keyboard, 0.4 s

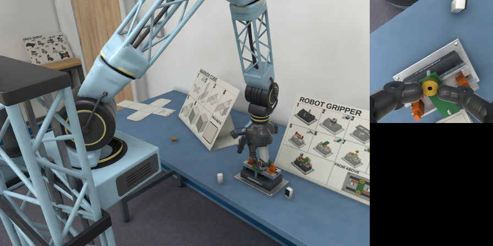R 221 624 898, -1 100 2, -15 -2 99, 18, tips 0 -23 158, 30 102 173, 0 18 161, -30 106 171. Base. Camera 717, -3 44 90, 100 6 0

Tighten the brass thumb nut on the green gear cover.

> d2 f1 e44 x15 index 0 -1 1 ring 0 -1 1
